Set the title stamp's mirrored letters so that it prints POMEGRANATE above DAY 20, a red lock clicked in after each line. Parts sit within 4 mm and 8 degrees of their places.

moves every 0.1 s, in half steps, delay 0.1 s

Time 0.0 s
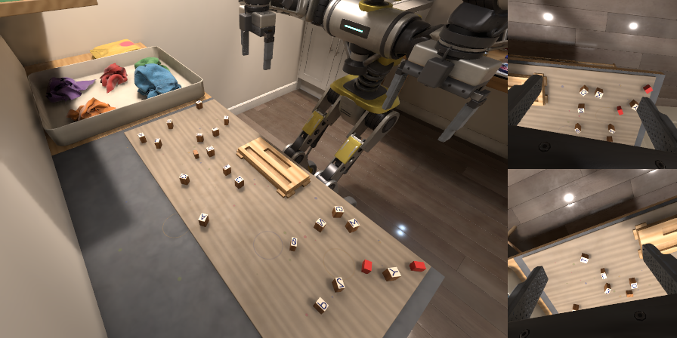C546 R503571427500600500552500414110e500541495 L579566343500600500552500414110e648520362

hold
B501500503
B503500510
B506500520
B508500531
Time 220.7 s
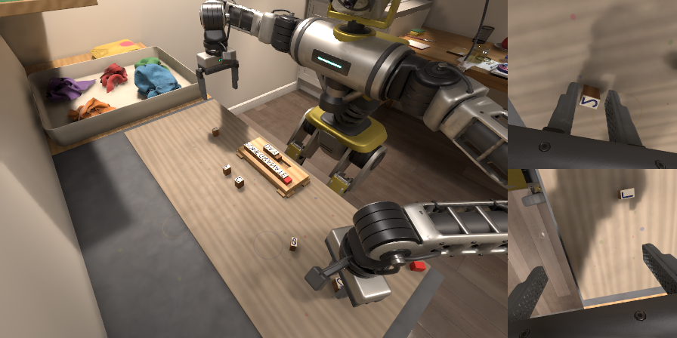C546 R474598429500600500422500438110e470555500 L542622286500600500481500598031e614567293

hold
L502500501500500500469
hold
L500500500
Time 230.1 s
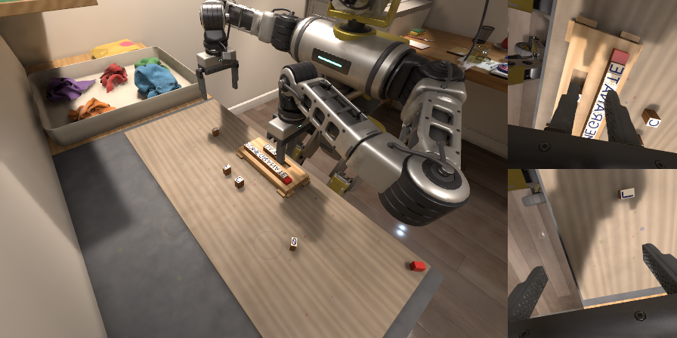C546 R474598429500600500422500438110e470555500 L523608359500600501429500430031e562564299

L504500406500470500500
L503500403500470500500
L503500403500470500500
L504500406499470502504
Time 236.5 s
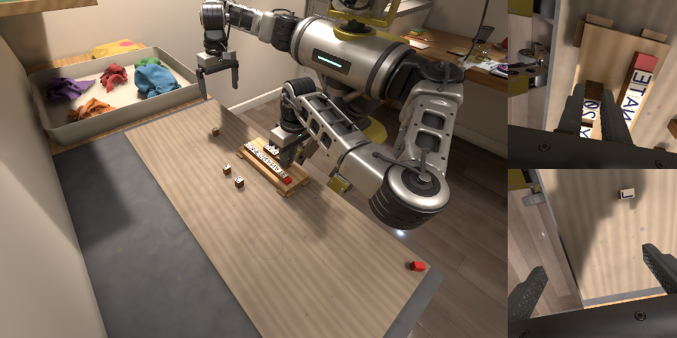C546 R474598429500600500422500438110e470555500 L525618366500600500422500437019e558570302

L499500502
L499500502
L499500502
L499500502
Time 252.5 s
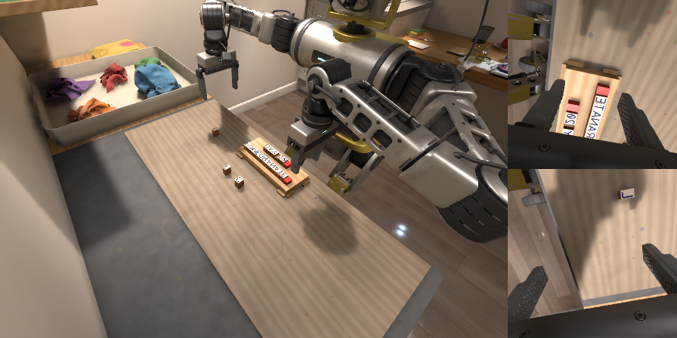C546 R474598429500600500422500438110e470556500 L534602346499600500422500438062e580563292

L536494418498500499519
L536492418
L536492418e587488508
L537492419
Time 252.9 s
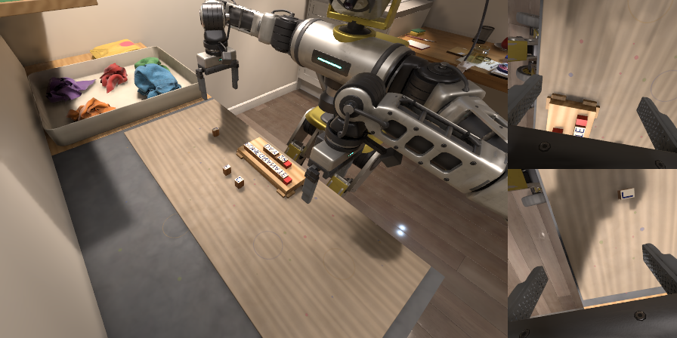C546 R474598429500600500422500438110e470556500 L542600328500600500422500438110e601563291

L534494426
L525496443
L514496465
L506498484
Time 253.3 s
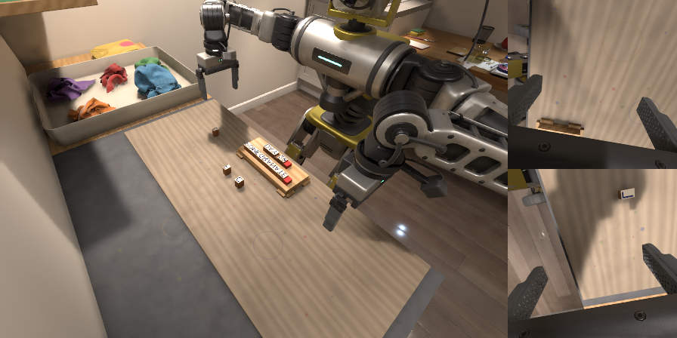C546 R474598429500600500422500438110e470555500 L549599312500600500422500438110e616561294

hold
hold
hold
hold
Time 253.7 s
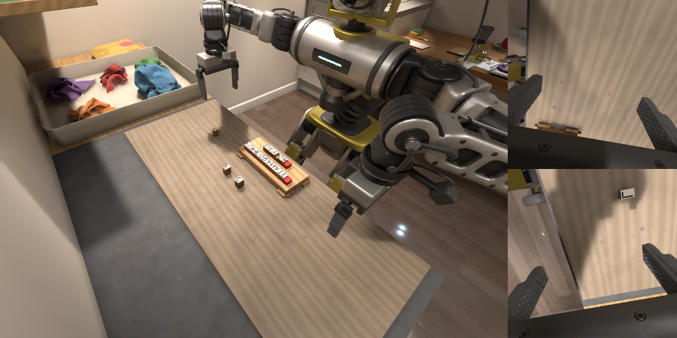C546 R474598429500600500422500438110e470555500 L549599310500600500422500438110e618561294

hold
hold
hold
hold
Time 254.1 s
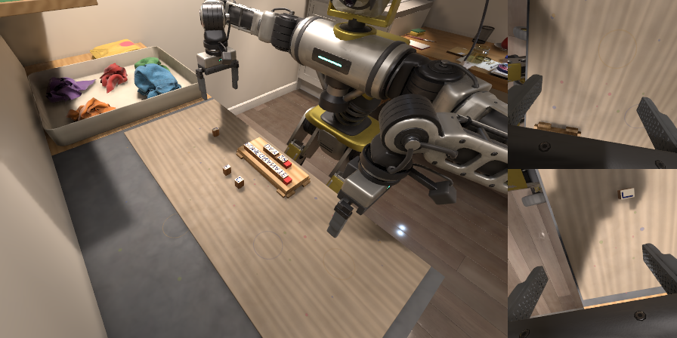C546 R474598429500600500422500438110e470555500 L549599310500600500422500438110e618561294

hold
hold
hold
hold
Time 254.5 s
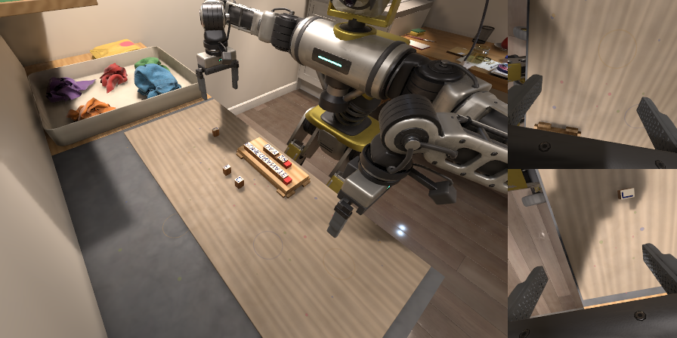C546 R474598429500600500422500438110e470555500 L549599310500600500422500438110e618561294

done
